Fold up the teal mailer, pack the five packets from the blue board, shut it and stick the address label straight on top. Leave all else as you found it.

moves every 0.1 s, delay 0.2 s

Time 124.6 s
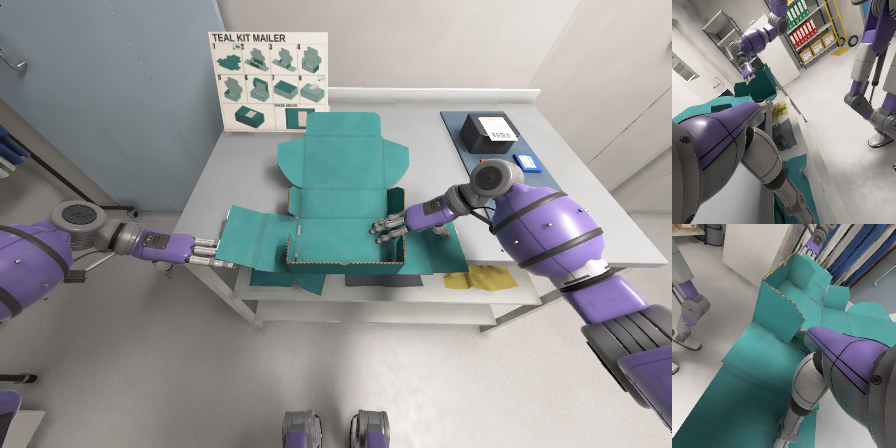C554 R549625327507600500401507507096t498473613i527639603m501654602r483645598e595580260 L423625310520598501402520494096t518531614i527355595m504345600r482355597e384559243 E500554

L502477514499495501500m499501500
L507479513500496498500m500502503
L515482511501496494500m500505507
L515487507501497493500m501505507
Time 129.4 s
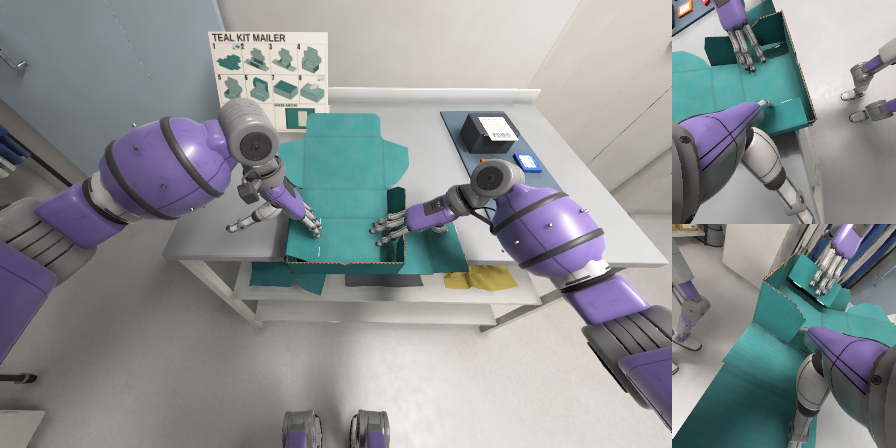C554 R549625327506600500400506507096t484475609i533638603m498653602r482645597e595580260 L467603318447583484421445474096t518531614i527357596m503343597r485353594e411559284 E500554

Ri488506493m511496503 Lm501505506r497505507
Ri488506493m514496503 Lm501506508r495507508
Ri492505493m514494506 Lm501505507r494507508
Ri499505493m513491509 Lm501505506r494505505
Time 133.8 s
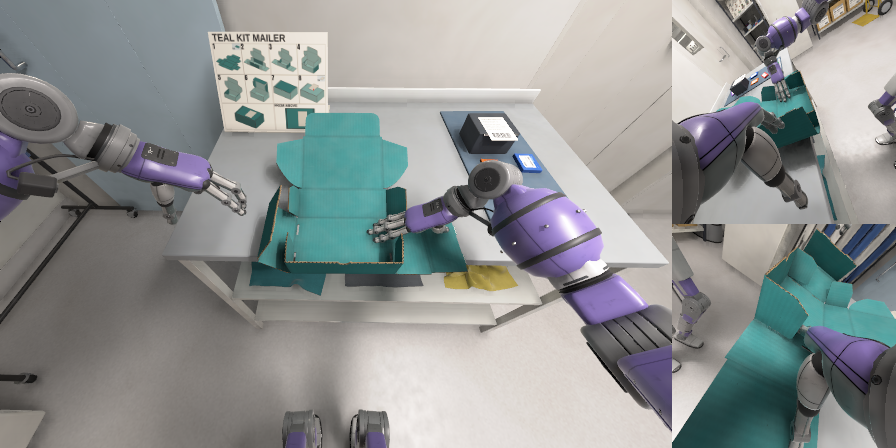C554 R549626327509600500401509508096t480477608i528645595m505659594r482645596e594580260 L442584317500600500403500476096t515512623i524394624m506393625r490459566e381546252 E500554

Rt504496501i497494507m499489513
Rt504496500i496492508m499487514r502496504
Rt503494498i495492507m499486514r502498502
Ri496494506m499486514r501501499
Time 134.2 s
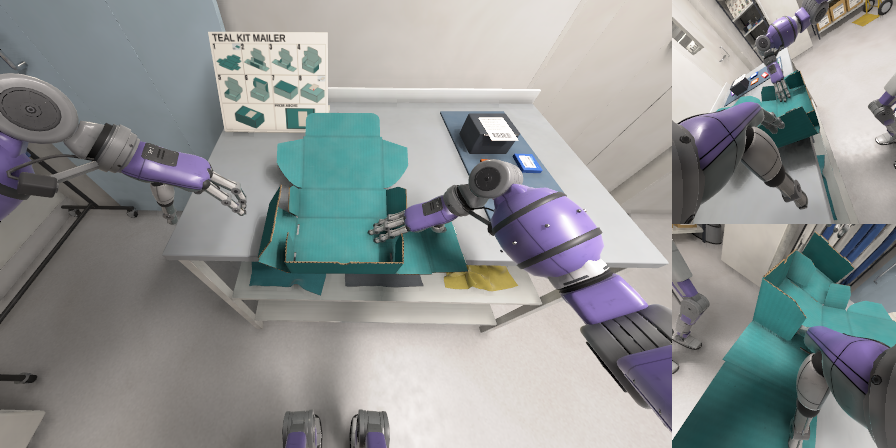C554 R549626327508600500401508508096t482480611i526641600m504655599r483642600e595580260 L442584317500600500403500476096t515512623i524394624m506393625r490459566e381546252 E500554

Ri497493506m500486514r500504495
Rt500498499i500494506m501487513r498507492
Rt500499499i502494505m502487512r498503497
Ri504495503m503488511r499499501
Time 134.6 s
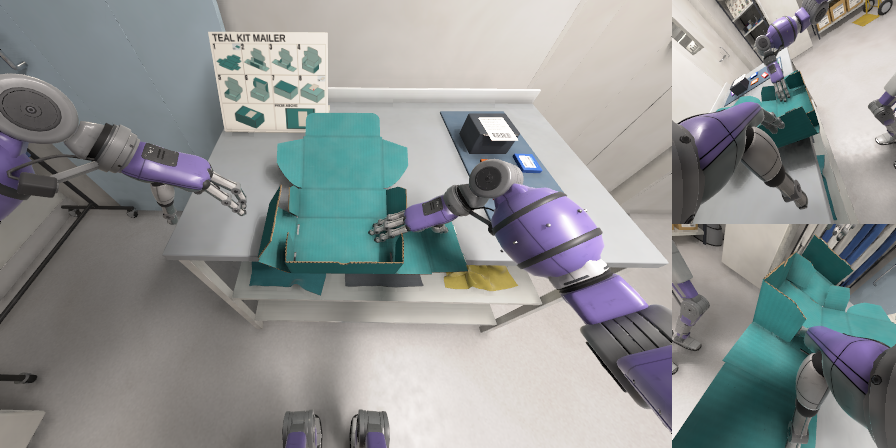C554 R549625327507600500400507507096t484476610i524638603m503653602r483646596e595580260 L442584317500600500403500476096t515512623i524394624m506393625r490459566e381546252 E500554

Ri505497502
Ri505499501m503490510
Ri504500501m502491509
Ri502498502m501491509
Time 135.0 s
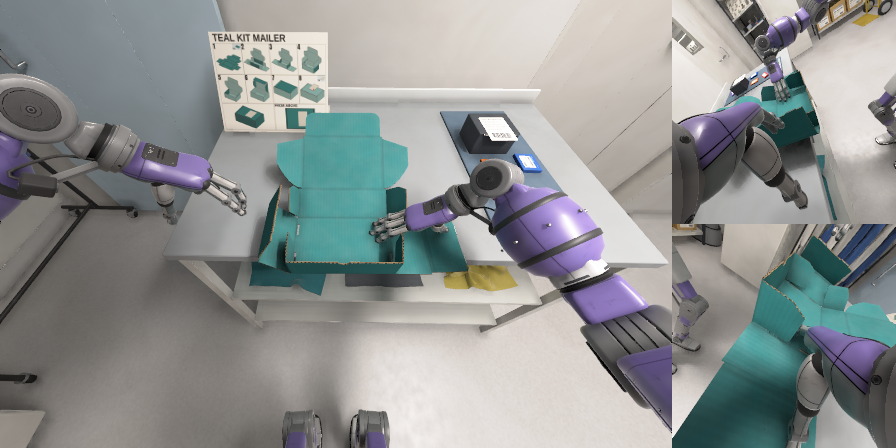C554 R549625327507600500401506508096t484475609i527638602m506653602r482645597e595580260 L442584317500600500403500476096t515512623i524394624m506393625r490459566e381546252 E500554

Ri500499502m499491510
Ri497499501m497491510
Ri496499501m496490510
Ri495499501m496491509
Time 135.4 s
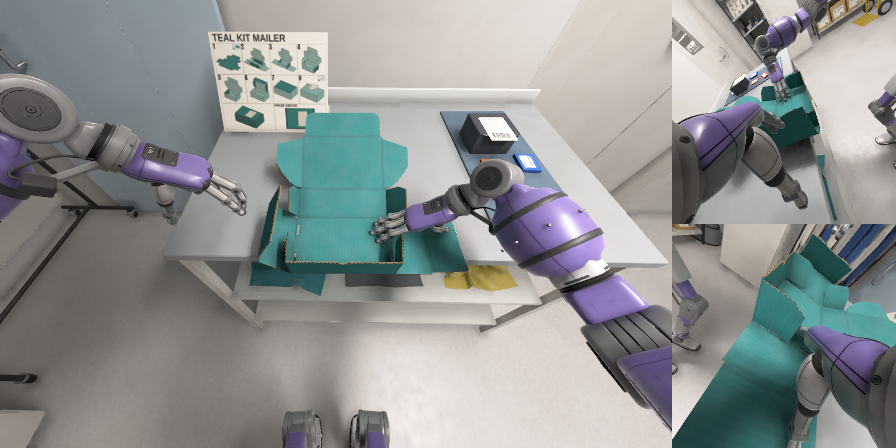C554 R549626327507600500401507508096t484475609i527640602m505654601r482645597e595580260 L442584317500600500403500476096t515512623i524394624m506393625r490459566e381546252 E500554

Ri496499501m497493507
Rm499493507
Ri500498502m501493507
Ri502497502m502492508
Ri504497502m504491509 L503500501t500493501i500507501m500503500
Ri504496503m504490511 L521500502500496500500t500491501i500510501m500506500
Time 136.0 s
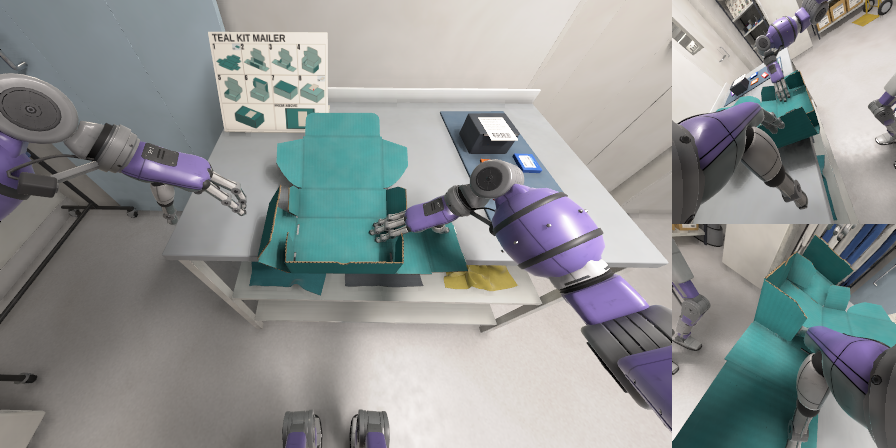C554 R549626327507600500401507507096t484475609i525640601m503654600r482645597e595580260 L442584317500600500403500476096t515512623i524394624m506393625r490459566e381546252 E500554

Ri504496503m504489511 L542499504501492501500t500491501i500508501
Ri503497504m503490511 L555498505502490501500t500494500i500506500m500505500
Ri501495506m502489511 L556497506502489500500t500494500i500506500m500505500
Ri498495506m500489511 L556497506502489500500t500494500i500506500m500505500
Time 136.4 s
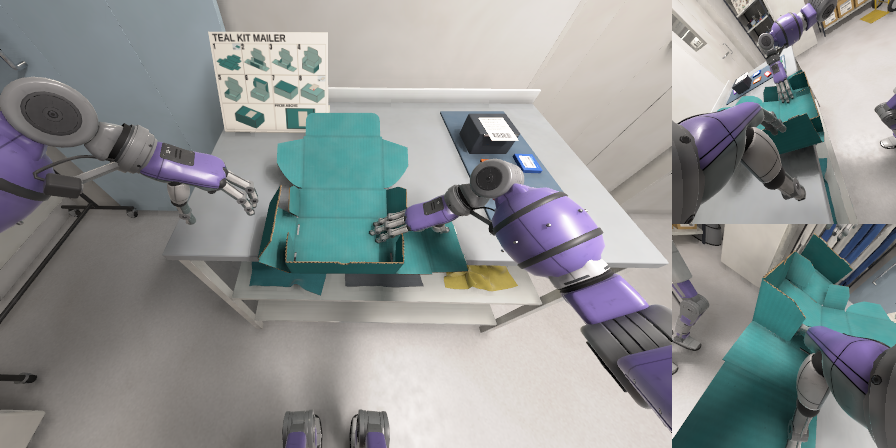C554 R549626327507600500401507508096t484475609i528639601m506654601r482645597e595580260 L454584318499600501405499469087t515503624i524403625m506399625r490459566e386551259 E500554

Ri496495505m499488512 L556497505502489500500t500493500i500506500m500505500e531514536
Ri495496503m497489511 L556497505502489500500t500493500i500506500m500505500
Ri495503496 L553498505501489500500t500494500i500506500m500505500
Ri496506494m498490509 L545503505501491500500t500495500i500506500m500505500
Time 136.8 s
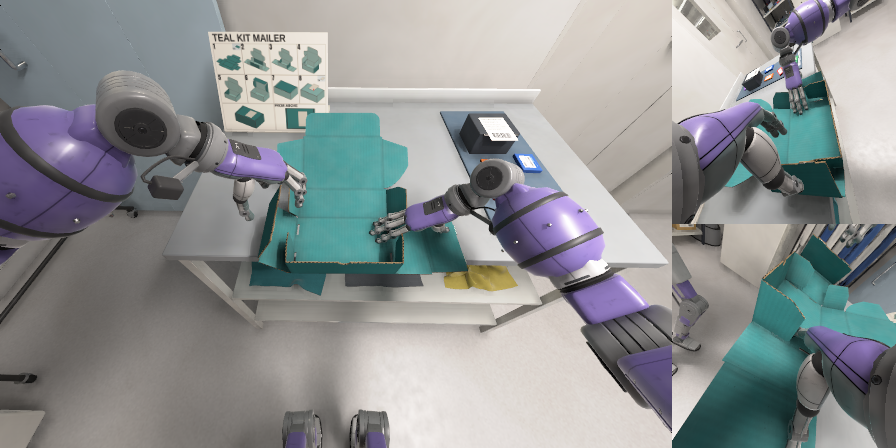C554 R549625327506600500401506508096t484475609i526638604m505653603r482645597e595580260 L478583320498600503411500454072t515495624i524411625m506405625r490459566e399557274 E500554

Rm500492508 L533510504501493500500t500495500i500506500m500505500
Ri500505494m501492507 L518517502t500495500i500505500m500505500
Ri504505494m502491509 L508523500i500505500m500505500
Ri505504495m503490510 L503525500t500496500i500505500m500505500
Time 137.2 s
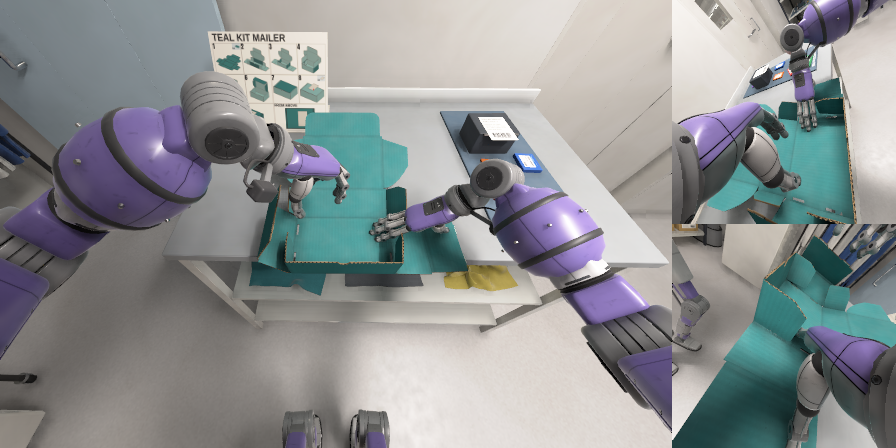C554 R549626327507600500401507507096t484475609i522642599m503654601r482645597e594580260 L495586322497600504418500443057t515488624i524419625m506412625r490459566e411563282 E500554

Ri504501498m503489511 L503526500t500497500i500505500m500505500
Ri501496504m503491510 L504526500t500496500i500504500m500505500
Ri499495506m502492509 L503527500t500497500i500505500m500505500
Rm501494508 L501527500t500497500i500504500m500505500
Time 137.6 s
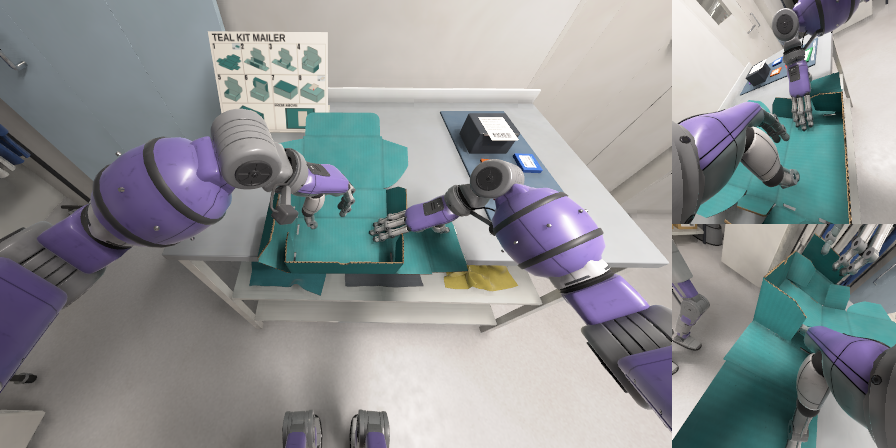C554 R549626327507600500401507508096t484475609i527644596m505654600r482645597e595580260 L497596322497600504418500443048t515484624i524425625m506417625r490459566e412568279 E500554

Ri499497503 L500529500t500497500i500504500m500505500
Ri499495504m500491510 L500529501t500496500i500504500m500505500
Ri498494506m499493508 L500529500i500504500m500505500
Ri498493506m499497503 L500525500t500496500i500504500m500505500
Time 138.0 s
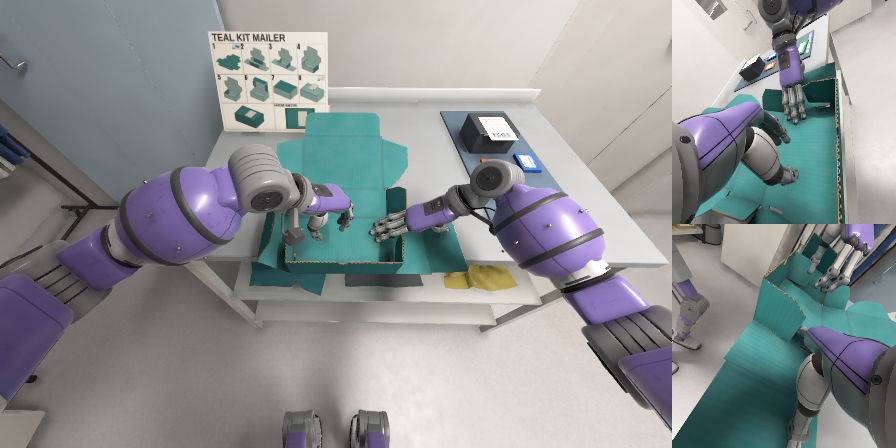C554 R549626327507600500401507508096t484475609i526641600m505655600r482645597e595580260 L497608322497600504418500443039t515481624i524430625m506424625r490459566e412572275 E500554

Ri499493507m498499501 L500522500t500496500i500504500m500505500
Rm499500499 L500517501t500496500i500504500m500505500
Ri501494506m499499500 L500513501t500496500i500504500m500505500
Ri501493507m500498502 L499511500t500496500i500504500m500505500
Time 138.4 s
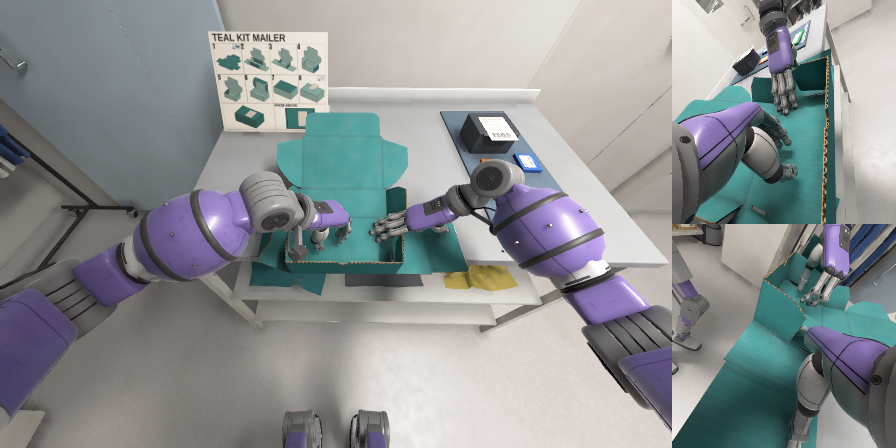C554 R549626327507600500401507508096t484475609i525640601m504655600r482645597e595580260 L498618322497600504418500443029t515476624i524435625m506430625r490459566e413576272 E500554

R501505499i502493507m501495505 L500510500t500496500i500504500m500505500e500500499
R505500497i502492508m501493508 L499508500500500501500t500495500i500504500m500505500
R510495496i503492507m502492510 L499509500i500505500m500505500
R516491496i504496503m502495507 Lt500494500i500505500m500505500
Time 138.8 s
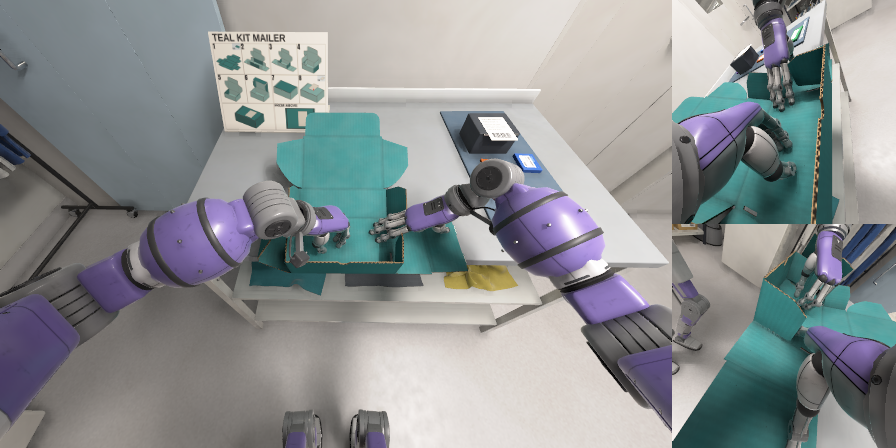C554 R549625327507600500401507508096t484475609i525639602m504654600r482645597e595580260 L498621322498600504417501444021t515474625i524439625m506436625r490459566e413576272 E500554

R519489497i503505494m501496505 Lt500492500i500506500m500505500
R524488498i499506494m500502498 Lt500491499i500507499m500505500
R527488500i498506494m499504495 Lt500489499i500507499m500505500
R525486501i498506494m499505494 Lt500489499m500505500
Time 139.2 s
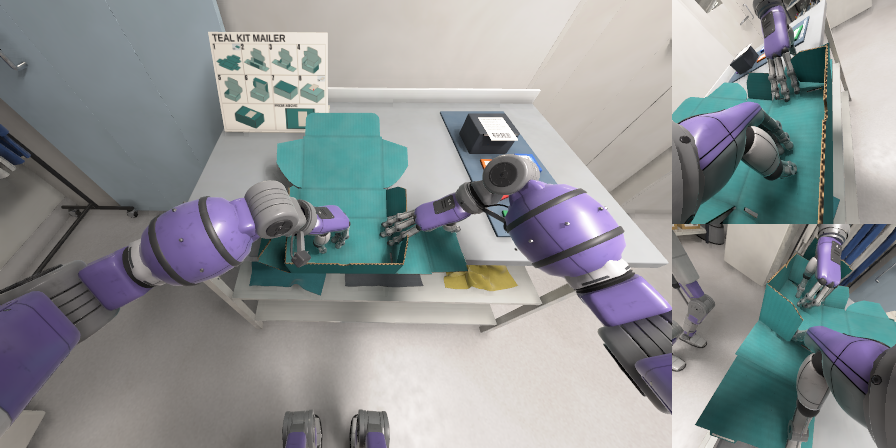C554 R558620325510599499401510508096t484475609i529636606m506649608r482645597e600576258 L498620322497600504418500443014t515473626i524445626m506443625r490459566e413576272 E500554

R519480504 Lm500505500
R504471509500500501500 Lt500488499
R491461513500500502500i499501499 Lt500487498
R483456515500500503500 Lt500486498
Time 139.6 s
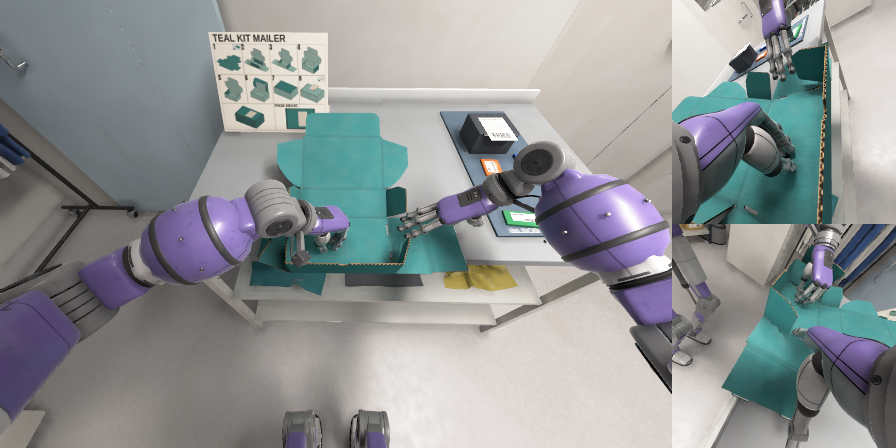C554 R565613326510599499401510508096t484475609i527641601m505653602r482645597e603572259 L498620322496600504417499444008t515471626i524449625m506448625r490459566e413576273 E500554

R481455516500500503500 Lt502476493i498506498m500506497r500500499
R478458515500500503500 Lt504461484i496513494m499513492r500500497
R474460516500501504500 Lt506450473i494519490m498518488
R470464516500501504500 Lt506460476m498515490r500500497
